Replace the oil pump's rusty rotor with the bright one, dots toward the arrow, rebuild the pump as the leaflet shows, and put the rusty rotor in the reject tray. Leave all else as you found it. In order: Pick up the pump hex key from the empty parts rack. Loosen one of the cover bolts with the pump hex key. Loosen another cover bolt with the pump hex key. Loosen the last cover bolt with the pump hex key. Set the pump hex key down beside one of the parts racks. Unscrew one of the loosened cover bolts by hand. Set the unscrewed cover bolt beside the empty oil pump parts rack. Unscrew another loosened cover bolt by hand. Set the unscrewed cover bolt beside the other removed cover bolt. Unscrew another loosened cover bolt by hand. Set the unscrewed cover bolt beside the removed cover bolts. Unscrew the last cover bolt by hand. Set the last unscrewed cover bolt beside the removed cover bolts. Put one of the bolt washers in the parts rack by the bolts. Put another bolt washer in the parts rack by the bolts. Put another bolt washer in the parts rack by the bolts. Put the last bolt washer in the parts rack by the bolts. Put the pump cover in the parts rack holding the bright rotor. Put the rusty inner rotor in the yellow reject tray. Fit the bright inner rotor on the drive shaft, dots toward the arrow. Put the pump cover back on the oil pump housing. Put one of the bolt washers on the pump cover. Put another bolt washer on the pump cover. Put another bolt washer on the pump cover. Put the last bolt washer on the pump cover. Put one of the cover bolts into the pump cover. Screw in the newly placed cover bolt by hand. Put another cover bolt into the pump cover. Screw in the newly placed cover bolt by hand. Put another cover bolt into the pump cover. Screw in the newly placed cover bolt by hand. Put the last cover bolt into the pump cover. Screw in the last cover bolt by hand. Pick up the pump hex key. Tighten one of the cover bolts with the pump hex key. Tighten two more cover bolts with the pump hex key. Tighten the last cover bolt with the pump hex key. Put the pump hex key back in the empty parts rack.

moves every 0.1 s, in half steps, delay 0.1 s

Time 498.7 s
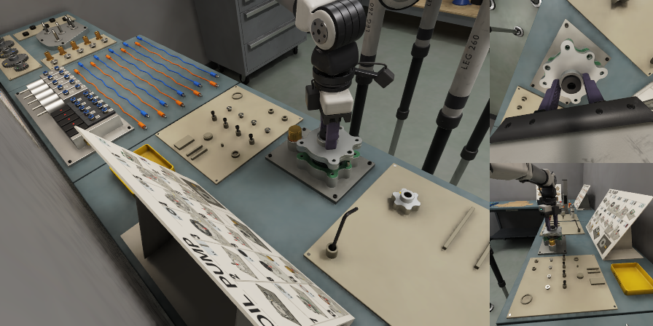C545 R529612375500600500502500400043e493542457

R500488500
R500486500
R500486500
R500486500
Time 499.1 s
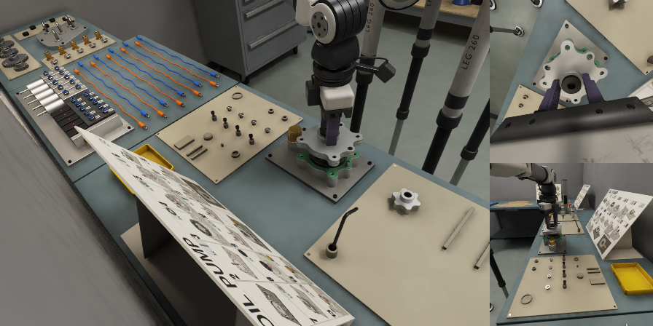C545 R530610375500600500502500400043e493541457

R500486500
R500486500
R500486500
R500486500
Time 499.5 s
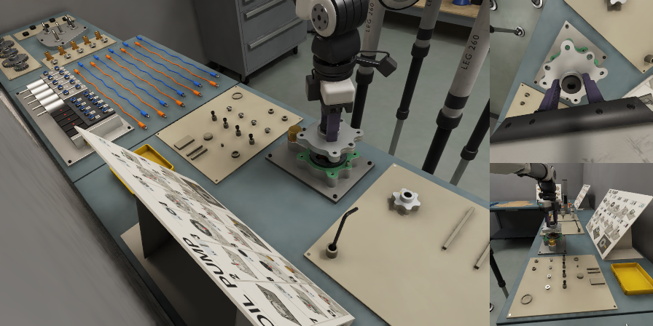C545 R530607375500600500502500400043e494540458

R500486500
R500490500
hold
hold
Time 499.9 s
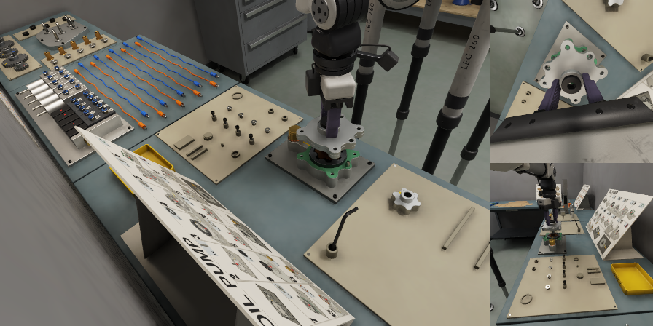C545 R529605375500600500502500400043e494539458

R510488490e499486484
R519480477
R531476459
R536478445
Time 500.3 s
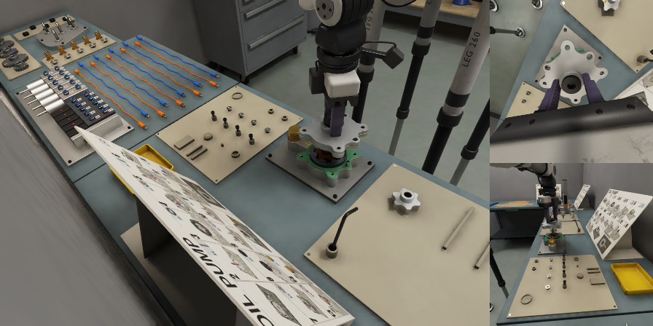C545 R531602372500600500502500400043e494536454

R542484434
R545496428
R545500426
R545498426
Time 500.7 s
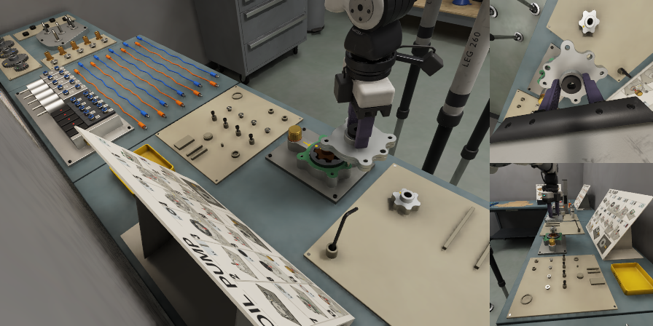C545 R540600359500600501502501400043e496534437

R543498426
R539500425
R531504421
R523510419
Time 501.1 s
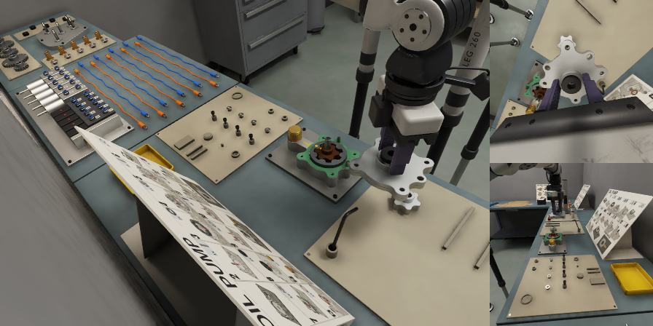C545 R550600342500600501502501400043e501535418

R515518417
R507526416
R503530416
R503530420
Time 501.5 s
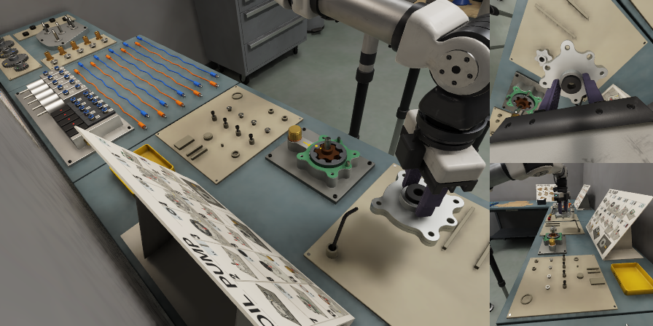C545 R553604324500600501502501400043e508539402

R499536430
R498544444
R497554466
R495560486
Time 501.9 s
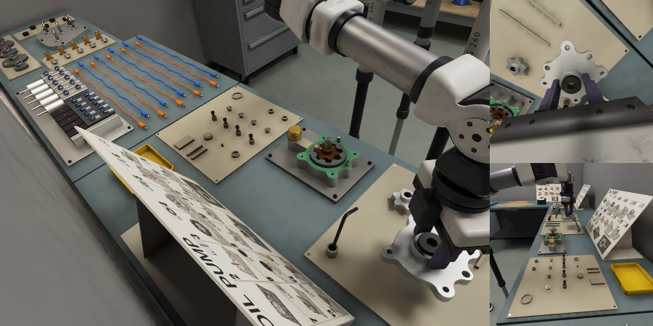C545 R554613309500600501502501400043e516546391

R498550496
R498536500
R500516502
hold
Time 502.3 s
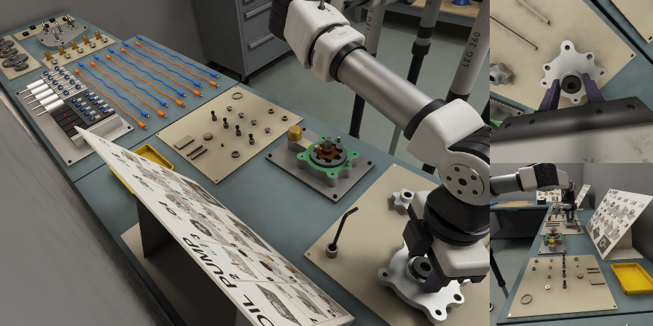C545 R553624307500600500502500400043e516552389

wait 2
R500498500
R498500500
R498502500
R500504500
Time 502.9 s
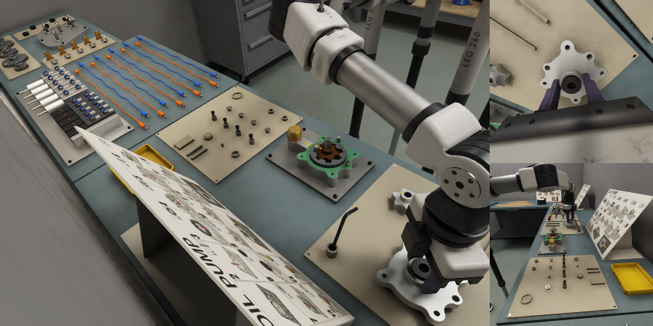C545 R553625307500600500502500400043e516553389

R500502500
R500502500
R500502500
R500502502
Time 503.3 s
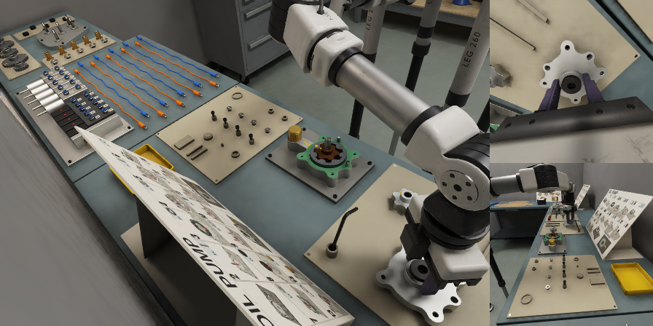C545 R553626307500600500502500400043e516553389

R500502502
R500502500
R500504500
R500504500
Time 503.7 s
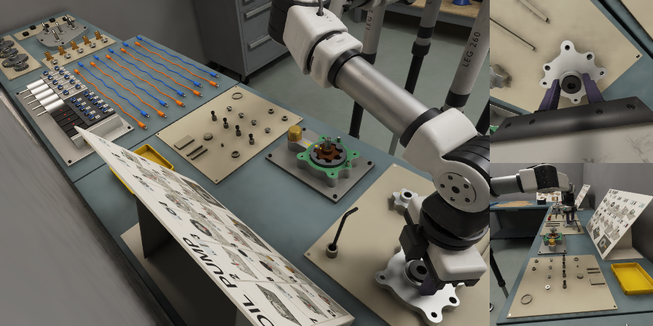C545 R553627307500600500502500400043e516554389

R500502500
R500504500
R502506500
R500498500
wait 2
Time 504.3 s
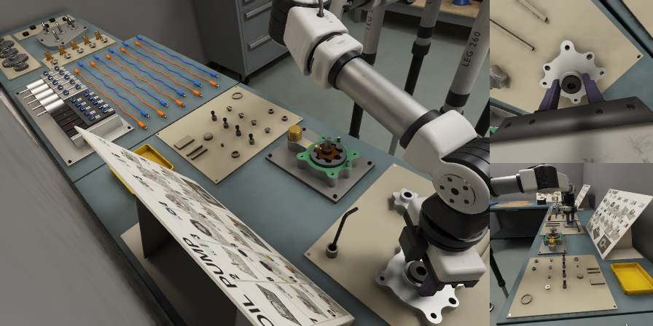C545 R553627307500600500502500400043e516554389

hold
hold
hold
R502500500
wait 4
R500502500500500500514
hold
hold
hold
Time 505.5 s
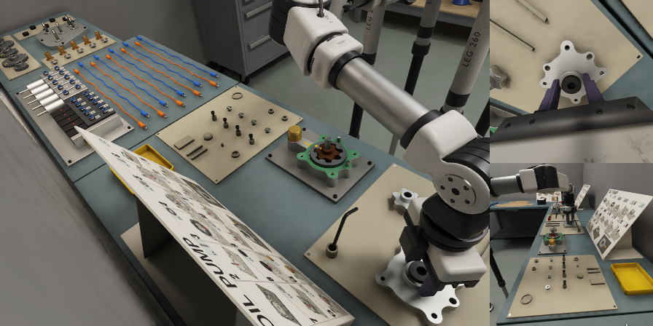C545 R553627307500600500502500400044e516554388

hold
hold
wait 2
R500482502500500500479
R500464504
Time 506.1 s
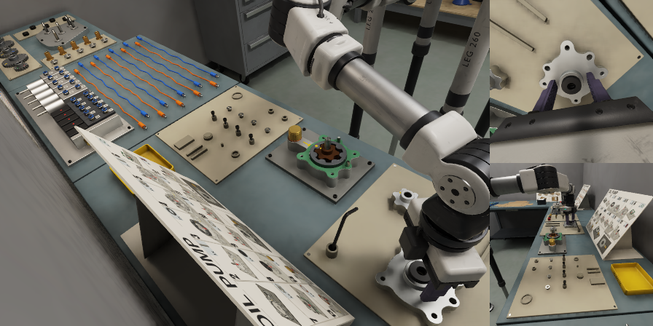C545 R553627307500600500502500400057e516554388

R500448512500504500500
R501442524500510500500
R496454550500518500500
R493470574500528500500
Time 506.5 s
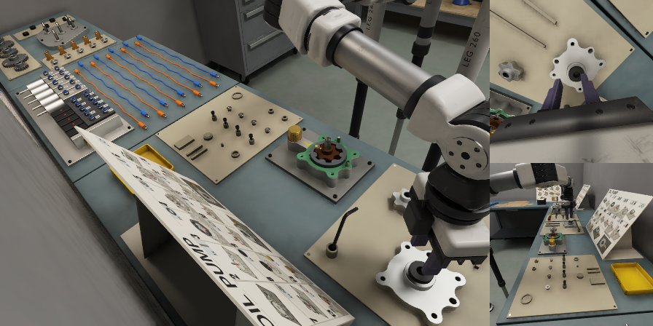C545 R553616311500600500497500400036e515548391

R489478586500532500500
R489478590502532500500
R491476590502534500500
R489476590502534500500
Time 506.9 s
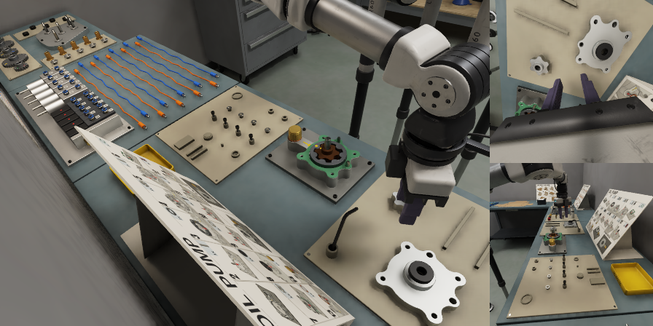C545 R551611330499600500474499404036e506541405

R479484589502532498500
R467492585500532498500
R459500584500532500500e469502589
R455500582502530500500e469520589
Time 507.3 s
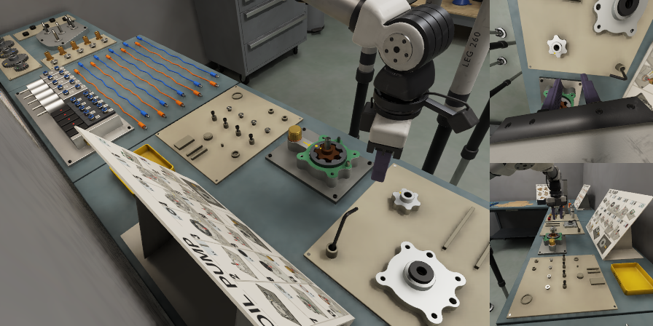C545 R546608349500600499451499413036e499535423

R451502580502530500500
R451502578502530500500
R457504570502526500500
R464508557500522500500
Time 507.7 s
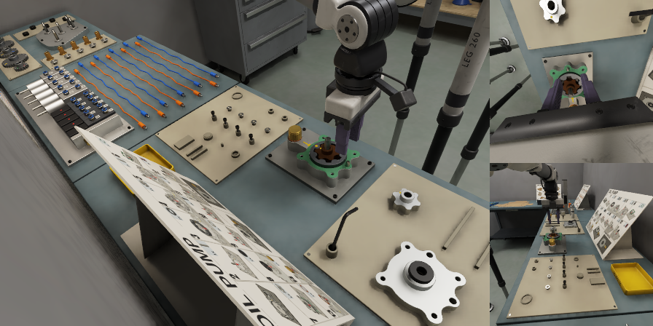C545 R535608366500600500432500426036e495536444

R474514543500512500500
R483518531
R493514514
R498506504
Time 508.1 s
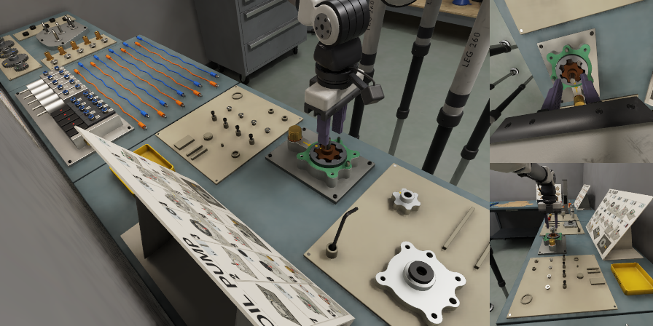C545 R530611375500600500427500432036e494537456

hold
hold
R498506500500502500495
R496514500
R496522500
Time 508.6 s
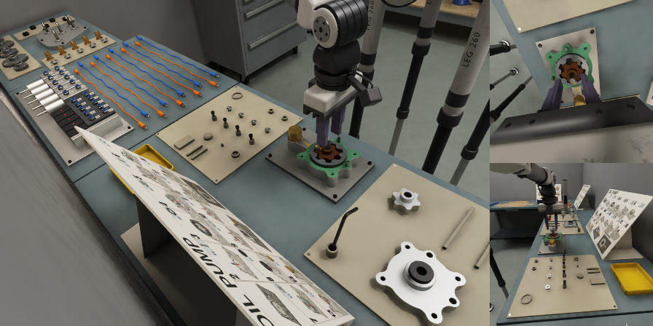C545 R530612375500600500427500432036e494538456

R498528500
R498530498
R500528498
R498522500
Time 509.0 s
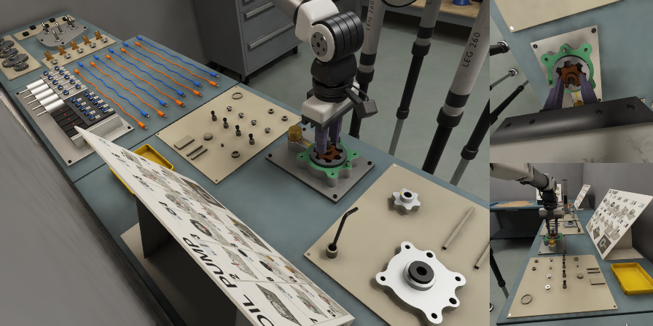C545 R529618375500600500427500432031e493540456

R500514500
R500506500
R500502500
hold
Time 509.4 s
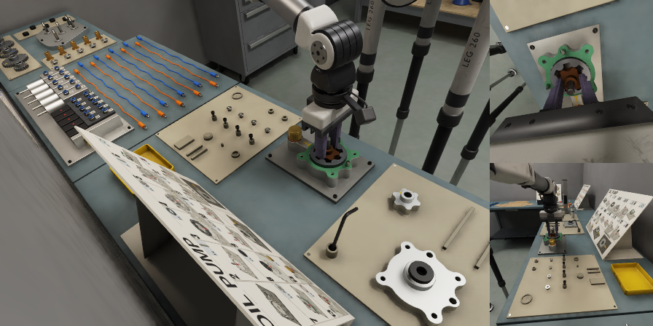C545 R529621375500600500427500432031e493542455

hold
R500500500500500500493
hold
R500500500500500500493
R500500500500500500493
hold
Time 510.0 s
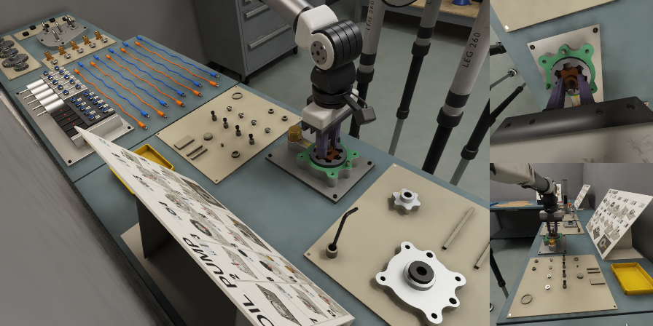C545 R529621375500600500427500432024e493542455

R500500500500500500493
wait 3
R500498500
R498496500
R498492500
R500490500
R500488500
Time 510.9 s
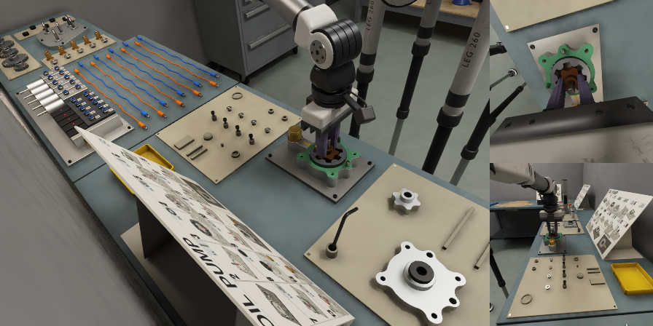C545 R529620375500600500427500432024e493542455

R500488500
R500488502
R500488502
R498488500
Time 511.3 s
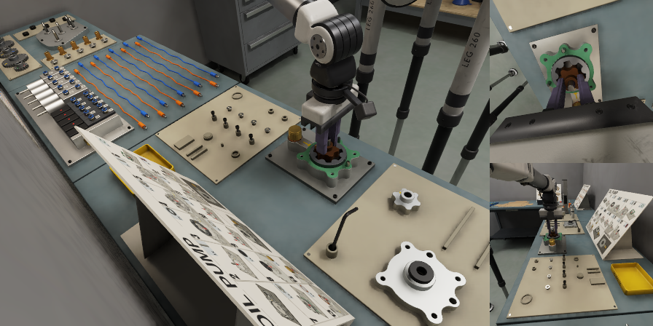C545 R529618375500600500427500432024e493540456

R498488500
R500488500
R500488502
R500488500
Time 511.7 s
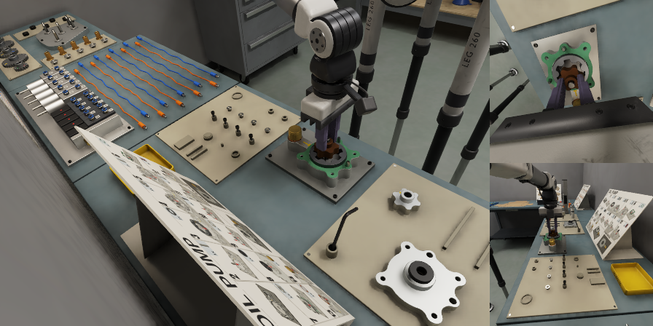C545 R529616375500600500427500432024e493539456

R500488500
R500486500
R500486500
R500484500
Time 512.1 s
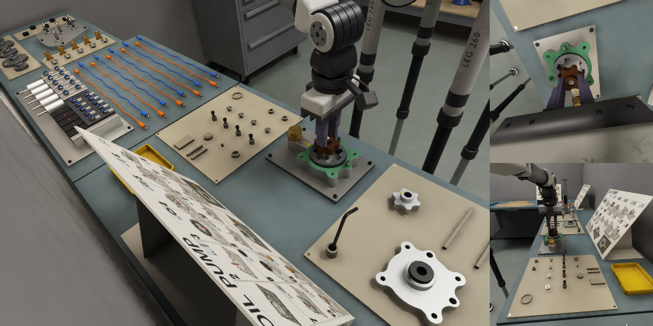C545 R529613375500600500427500432024e494538457

R500486500
R500488500
R500488500
R500488500
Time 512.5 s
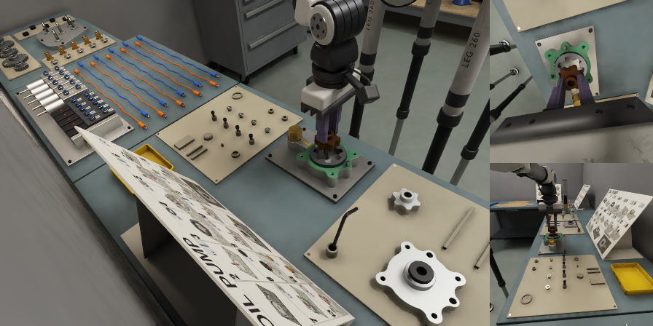C545 R529611375500600500427500432024e494537457

R500488500
R500488498
R500486498
R500486500
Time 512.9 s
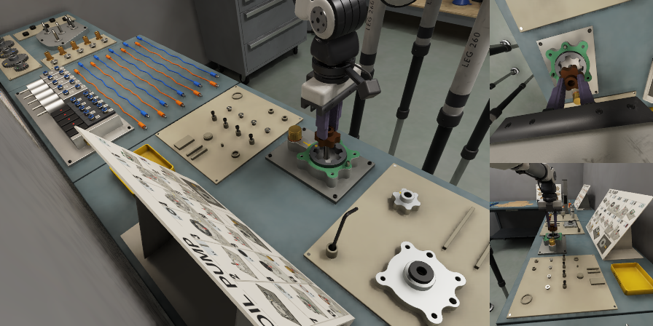C545 R529608375500600500427500432024e495536458

R500486500
R500488500
R500492500
R500496500
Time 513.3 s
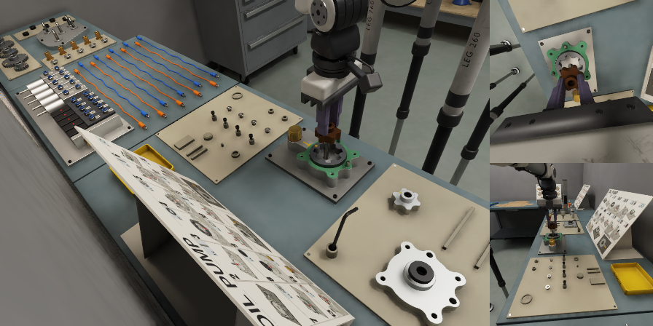C545 R529605375500600500427500432024e495535458

hold
hold
R484498505500494500500
R464496511500488500500
